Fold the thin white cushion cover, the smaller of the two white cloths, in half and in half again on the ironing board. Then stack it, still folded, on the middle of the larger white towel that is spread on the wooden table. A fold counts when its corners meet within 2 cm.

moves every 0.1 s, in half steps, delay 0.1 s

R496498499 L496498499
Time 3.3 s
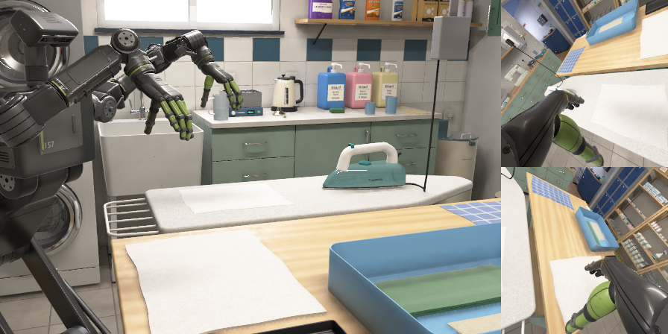C514 R452554542501600500589499455096t515488623i521606624m504606625r487607622l472604602e377544513 L475550653501600500411501545096t515512623i521394624m504394625r487393622l472396602e413518727

Lm500502500
Li498500500m500519499r500511501l500502501
Li496500500m500544485r500542494l502524507
Li495500500m501556462r502564467l506554496
Lm502543456r503553448l507562468
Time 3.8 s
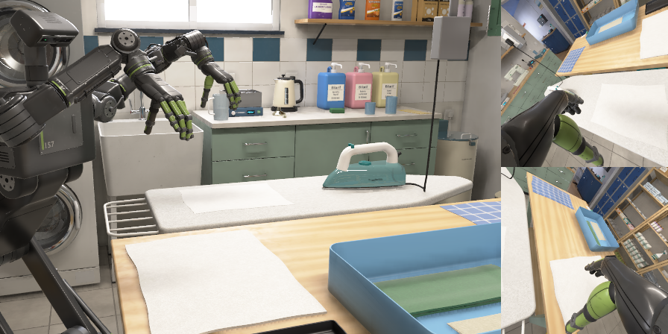C514 R452554543500600500589500455096t515488623i521606624m504606625r487607622l472604602e377544513 L475551653500600500411500545086t515512623i518395624m504426618r487421621l473409608e413518727

Li498500500m502519468r502524454l504539454
Lr501504475l502513462
Lm501501494l500499484
Lm500500495r500500497l501500495
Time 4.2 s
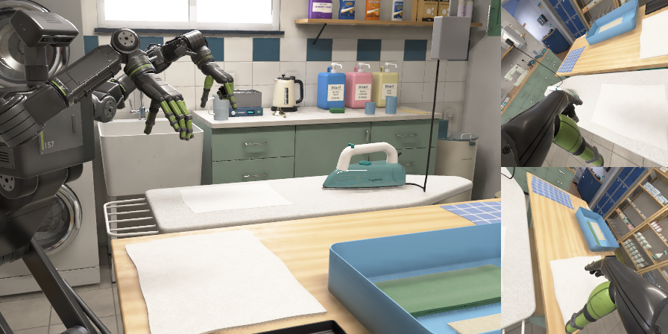C514 R452554543500600500589500455096t515488623i521606624m504606625r487607622l472604602e377544513 L475551653500600500411501545071t515512623i516395624m506456579r490460569l478461563e413518727

Rm500498500 Lr500500498
Ri498500500m500481499r500489501l500498501 Ll501500498
Ri496500500m500456485r500458494l502476507 Ll500500499
Ri495500500m502444462r502436467l506446496
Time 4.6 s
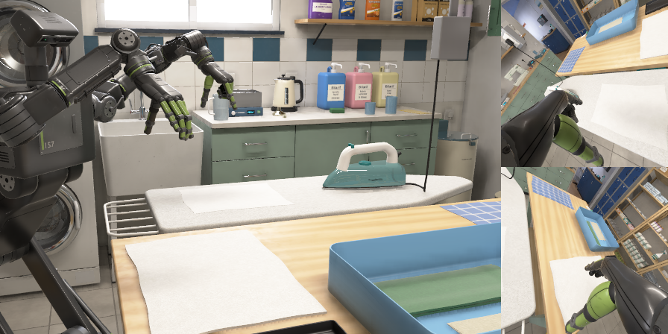C514 R452554543500600500589500455096t515488623i520606624m504595625r487600622l472603603e377544513 L475551653500600500411501545072t515512623i516395624m506456574r490460566l479461560e413518727

Rm502457456r503448447l507438468
Ri498500500m502481468r502476454l504461454
Rm501495486r501496475l502487462
Rm500499494r500500493l500501483
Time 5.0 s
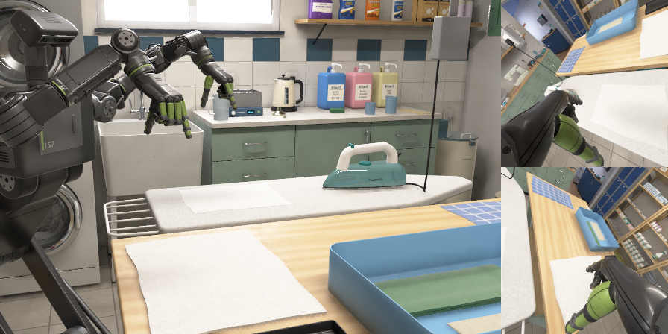C514 R452554543500600500589500455072t515488623i516604624m506544580r490540571l478538570e377544513 L475551653500600500411500545072t515512623i516395624m506456574r490460566l479461560e413518727

Rm500500495
R498498500r500500498l501500498
R499500504504500499500
R500504512508500500500
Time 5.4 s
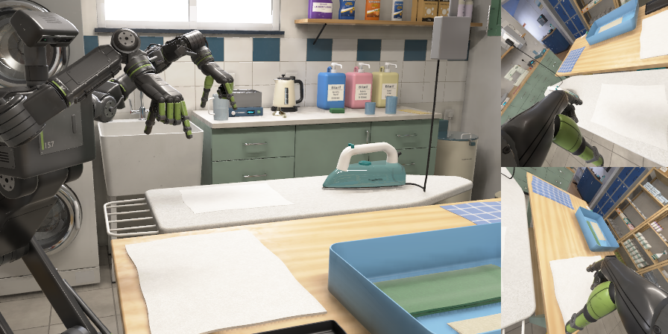C514 R452554543501600500589500455072t515488623i516605624m506544575r490540567l479539560e377544513 L475551653500600500411501545072t515512623i516395624m506456574r490460566l479461560e413518727

R502510523513498498500e500500500
R504514531519498497500e496498497
R505514540525498499500e502506500
R505516550533500500500e502508500
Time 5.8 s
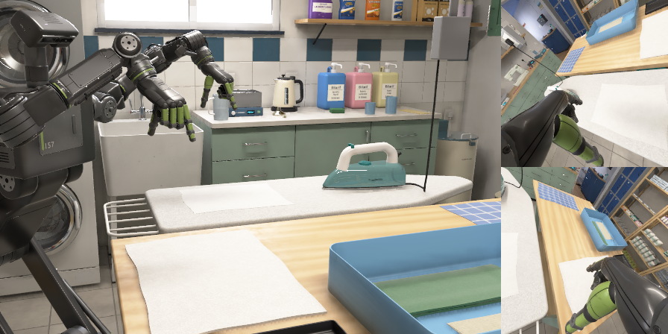C514 R454556549501599512590504456072t515488623i516605624m506544574r490540566l479539560e377544513 L475551653500600500411500545072t515512623i516395624m506456574r490460566l479461560e413518727

R503520560538500501500e502504500
R501520567544502504500e498508498
R498516575551504508500e502508500
R497512581557508511500e502510500
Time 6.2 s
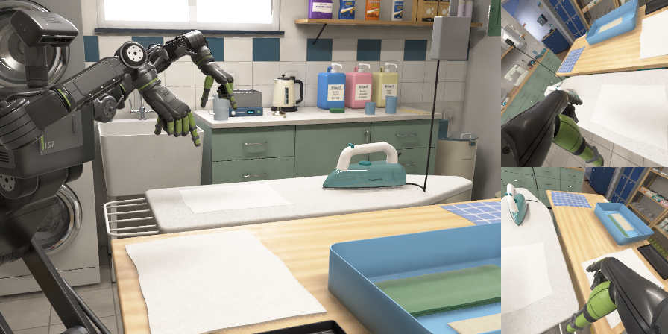C514 R455560564499591540589519459072t515488623i516605624m506544574r490540566l479539560e377545513 L475550653500600500411501545072t515512623i516395624m506456574r490460566l479461560e413518727

R494506586564512514500e498510498
R491496588570514519500e498510498
R490488586574518526500e500518498
R491480580577522533500e504516501
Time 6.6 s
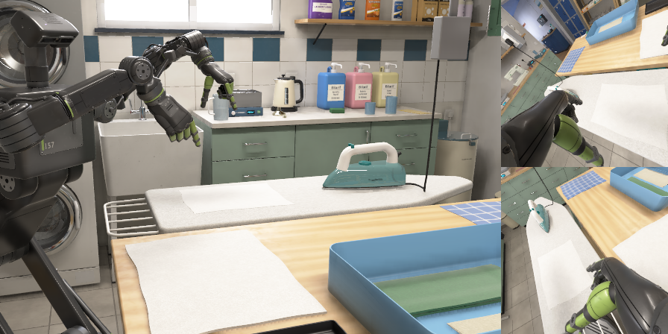C514 R454560584494561579581549468072t515488623i516605624m506544574r490540566l479539560e377547513 L475551653500600500411500545072t515512623i516395624m506456574r490460566l479461560e413518727

R494474572582526542500e498512498
R500466561584530551500e502516500
R511458547587534557500e500518500 Le500500500
R520460532589538566500e500518500
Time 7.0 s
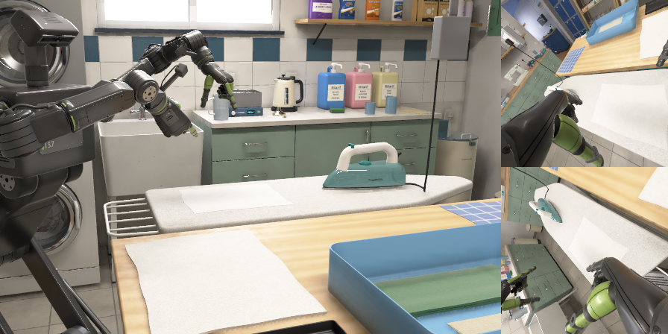C514 R454552601503504600553585495072t515488623i516605624m506544574r490540566l479539560e377550512 L475550653500600500411500545072t515512623i516395624m506456574r490460566l479461560e413518727

R532466514590540574500e498518498 Le502504498
R544472496590540580500e500518498
R552484482590540584500e502516500
R559500469589540588500e500518500
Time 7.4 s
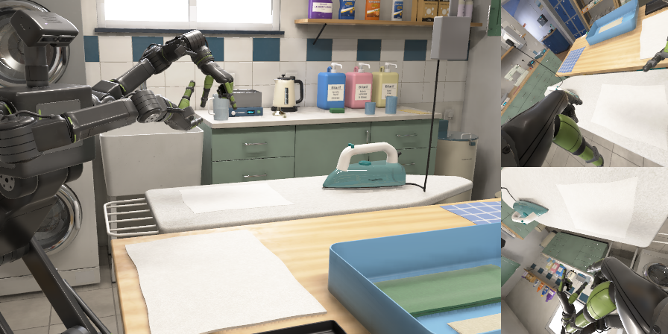C514 R464543602544455577507588547072t515488623i516605624m506544574r490540566l479539560e377554512 L475550653501600500411501545072t515512623i516395624m506456574r490460566l479461560e413518727

R561512459589540590500e504516503
R560522454589540588500e505516505
R557534456587540588500
R550538461585538586500
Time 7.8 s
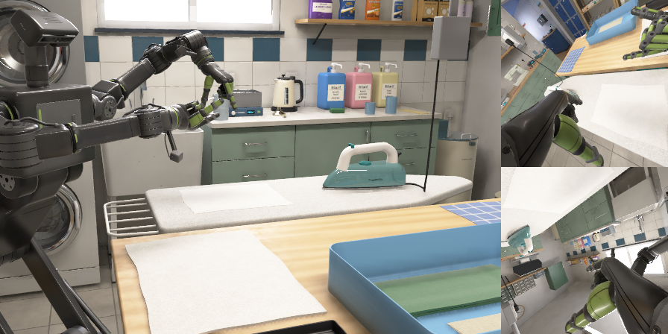C514 R480548592591467527485534593072t515488623i516605624m506544574r490540566l479539560e378557512 L475550653500600500411501545072t515512623i516395624m506456574r490460566l479461560e413518727

R541540469584536581500 L498498500
R528538483581534577500
R517536495579534576500e517504518
R507532507574530573500e519504520
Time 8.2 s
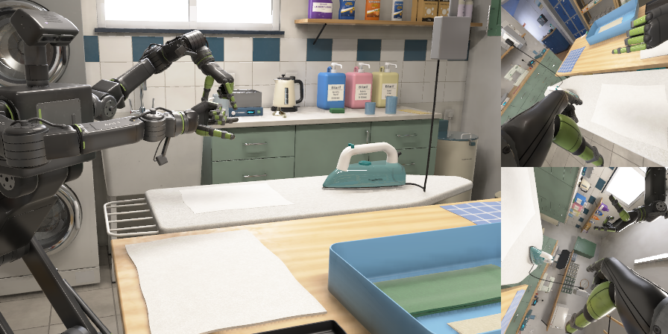C514 R489559585597522496510469595072t515488623i516605624m506544574r490540566l479539560e380557515 L475550653500600500411500545072t515512623i516395624m506456574r490460566l479461560e413518727

R497530518566526570500
R487524526561524567500
R480530529557524566500
R474530528549522562500
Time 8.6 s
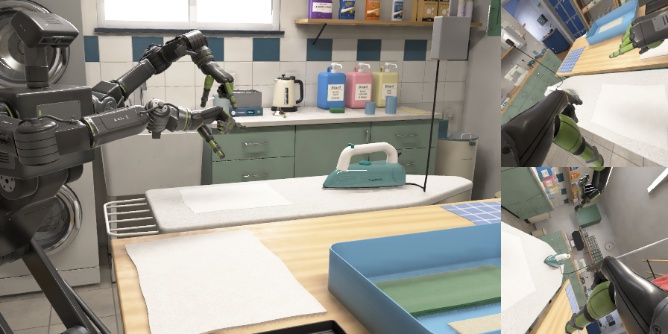C514 R487568589572569502551445566072t515488623i516605624m506544574r490540566l479539560e385557520 L475550653501600500411501545072t515512623i516395624m506456574r490460566l479461560e413518727

R471532525539520560500e516502521
R468530516531518559500e516502521
R468532508524516556500e511502516
R468532498518514552500e510504514
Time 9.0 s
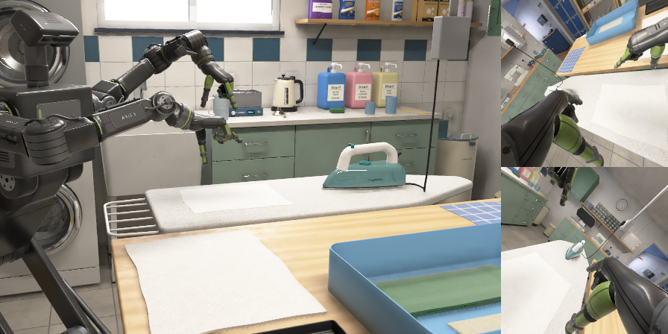C514 R480577595536592517582460542072t515488623i516605624m506544574r490540566l479539560e388557524 L475550653500600500411501545072t515512623i516395624m506456574r490460566l479461560e413518727

R469530490513510547500
R471530482508508542500
R473524481505506536500
R477520481504504531500
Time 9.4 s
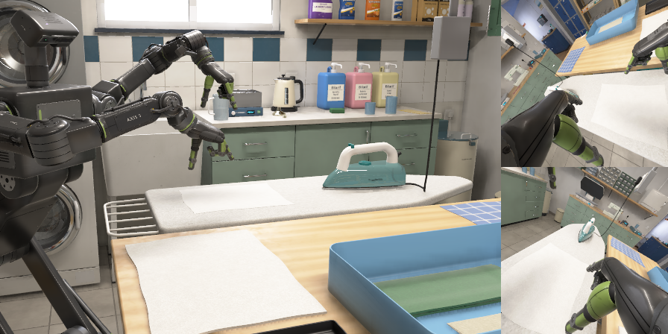C514 R473584592505597524594488533072t515488623i516605624m506544574r490540566l479539560e389558526 L475550653500600500411500545072t515512623i516395624m506456574r490460566l479461560e413518727

R479516484503502525500
R482512486503500519500
R486508489502500513500
R491504494500500508500
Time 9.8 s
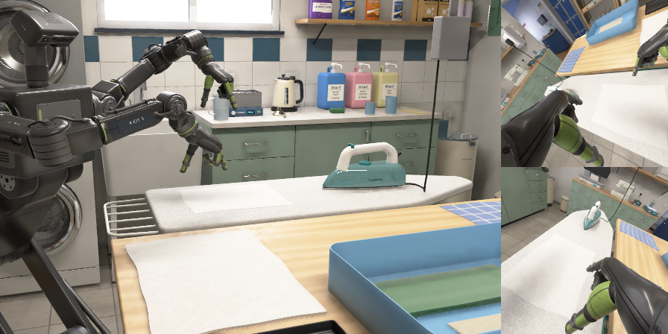C514 R469588589488596526595503531072t515488623i516605624m506544574r490540566l479539560e390558526 L475550653500600500411501545072t515512623i516395624m506456574r490460566l479461560e413518727

hold
hold
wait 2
R496496499
R494494499
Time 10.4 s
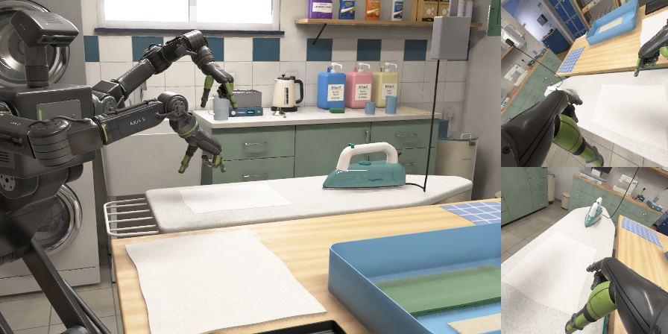C514 R468588589486595526595506531072t515488623i516605624m506544574r490540566l479539560e390558527 L475550653500600500411501545072t515512623i516395624m506456574r490460566l479461560e413518727

hold
hold
hold
R498504500t500510501i499490501 L484508489500492500500t500490501i499510501
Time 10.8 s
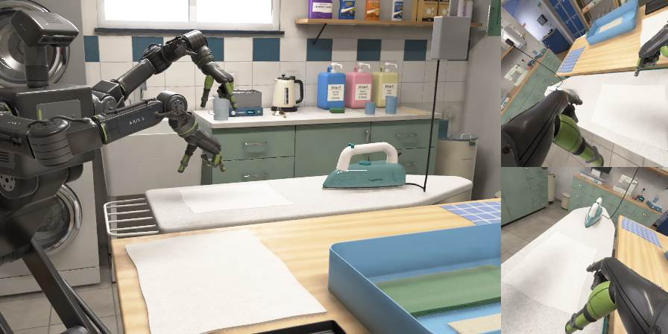C514 R468588589486595526595506531072t515488623i516605624m506544574r490540566l479539560e390558526 L475550653500600500411501545072t515512623i516395624m506456574r490460566l479461560e413518727

R498510500t500512501i499489501 L471518480502482500500t500488501i499511501
R496516499t500513501i500487501 L462534474502476500500t500487501i500513501
R496518497t500512500i500487500 L459546470500476502500t500488500i500513500
R496520499t500513500i500487500 L461556470500474502500t500487500i500513500
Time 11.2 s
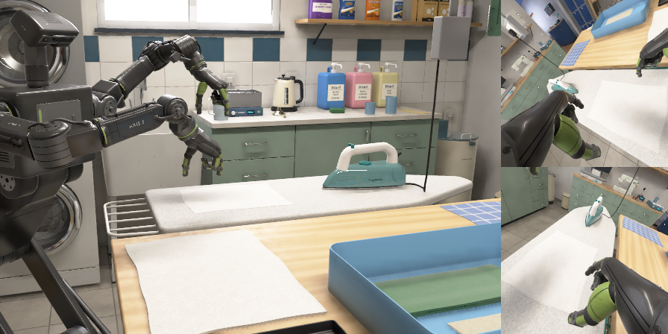C514 R468590589486595526595506531053t515501624i515592625m506544574r490540566l479539560e389559526 L470556648500600501406500533052t515499624i515408625m506456574r490460566l479461560e412515725

R498522500t500509500i500492500m500500499l500500499 L462562474502472502500t500491500i500508500m500500499r500499499l500500499
R498522500t500504500i500496500m501500500l500500499 L466564477502472502500t500496500i500504500m500501500r500499500
R498520500t500507500i501492500m500500499 L468562478502472502500t500494500i500507500m500500499
R496520499t501517498i502482498m500500497r500500497l500500498 L470564478502472502500t501484498i502517498m500500497r500500498l501499498
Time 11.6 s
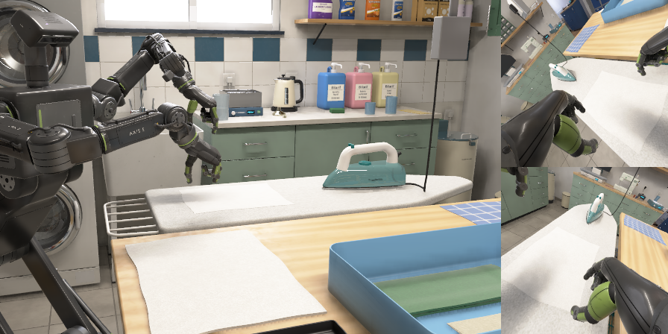C514 R468596589486595526595506531037t515511624i515582625m506544574r490540566l479539559e389562526 L462570643498600501401498513036t515489624i515418625m506457574r490460566l478461559e414508719

R496522499t500503500i500497500m499500500r500501500l500500501 L472566478500472502500t500497500i500503500m500499500r500501500l501500500
R498522500t499496500i499507500m500500501l500500501 L471568480500472502500t500504500i500494500m500500501r500500501e547498444
R498520500t499491501 L475566483502472502500i499489501e561522449
R498520502r500500501 L476568485502472502500l500500501e565534449
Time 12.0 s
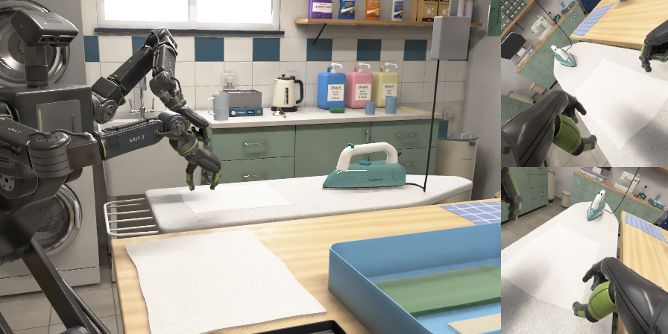C514 R468601589486595526595506531030t515516624i515578625m506544574r490540566l479539560e389565526 L457585638496600501400496492031t515485624i515422625m506456574r490460566l479461559e421504706

R496522501 L478570486502474502500e565544449
R496520499 L480568486500476500500e562552455
R496518497 L484564489500478500500e552546453
R498514500 L487550493500486500500e535532464
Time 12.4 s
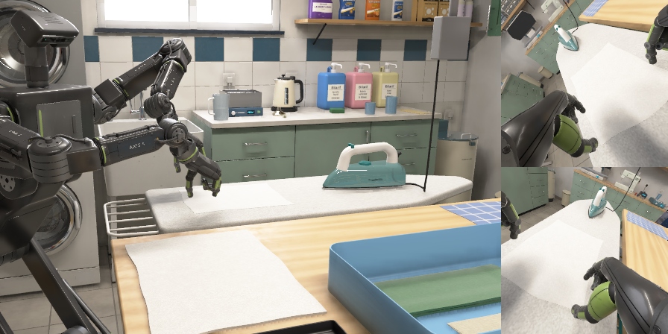C514 R468606589486595526595506531035t515513625i515581625m506544574r490540566l479539560e388568526 L453601636495600501404495473035t515488624i515419625m506456574r490459566l479461560e435512696

R498508500 L493534497
R496504501 L496518499
hold
L496498499
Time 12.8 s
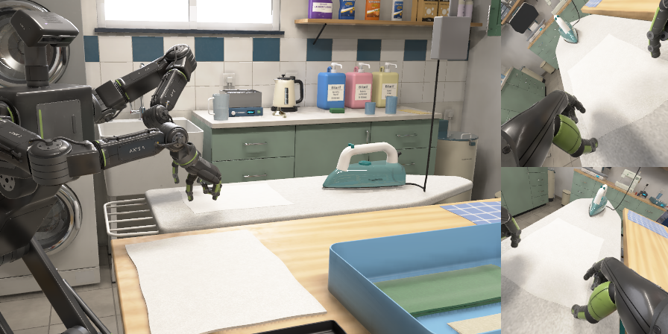C514 R467608589486595526595506531035t515513625i515581625m506544574r490540566l479539560e388569526 L452608635494600501405495469035t515488624i515419625m506456574r490459566l479461560e440517690

R498496498
R498500498 L498500498
R491516502 L498516500
R487532506 L496532499
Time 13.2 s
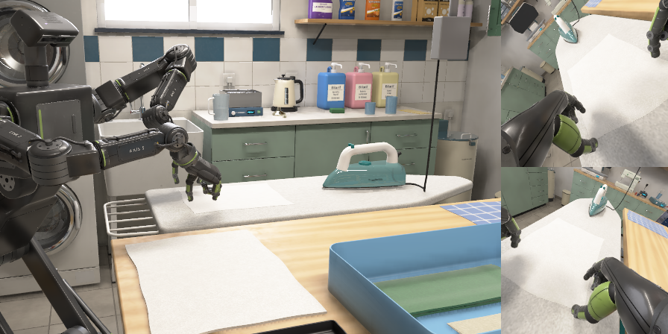C514 R467608589486595526595506531035t515513625i515581625m506544574r490540566l479539560e388569526 L452608635494600501405495469035t515488624i515419625m506456574r490459566l479461560e440517690

R489530504 L494528499
R494518501 L496518499
R498508498 L498510500
R498506498 L496506499
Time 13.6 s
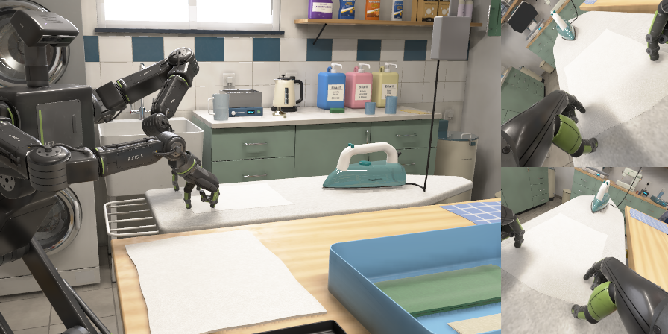C514 R466614590486595526595506531035t515513625i515581625m506544574r490540566l479539560e387572526 L452614635495600501405495469035t515488624i515419625m506456574r490459566l479461560e442520687

hold
L498506502
hold
Ri500500501
R498502500500500500500
R496502499504500491500 L494506499503500493500i501499501e511516486
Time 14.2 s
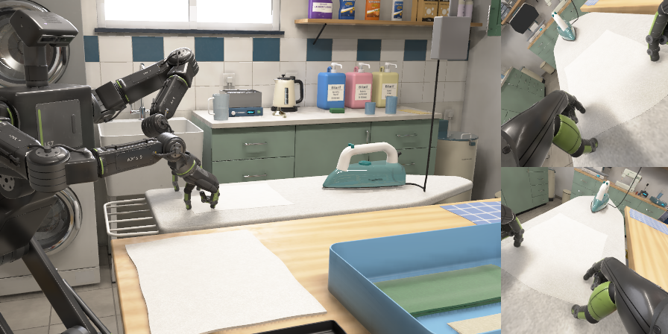C514 R466614590486595526595505531035t515512625i515581625m506544574r490540566l479539560e387573526 L452614635496600501405496469035t515488624i515419625m506456574r490459566l479461560e443520687

R494504499506500481500i500501500 L492506498507500483500e517526473
R494502499505500485500i500502500 L494504499505500487500i501498501e512520478
Li500499500
hold
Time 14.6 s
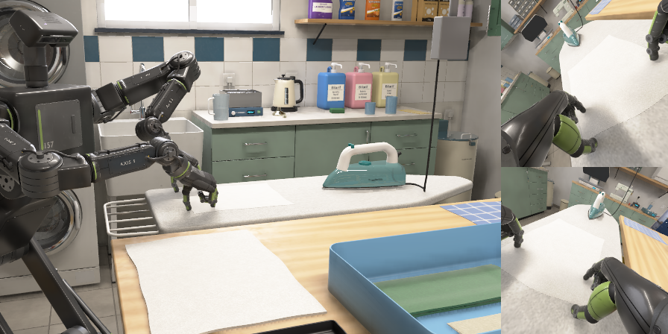C514 R466614590496595529595495531035t516513625i515581626m506544574r490540566l479539560e384575523 L452614634504600504405505469035t514488624i516418626m506456574r490459566l479461560e445523683

Li499501499
hold
R498504502499500506500 L498504502499500504500
R500504502496500511500t500505500i500495500 L500504502499500506500t500495501i500505500
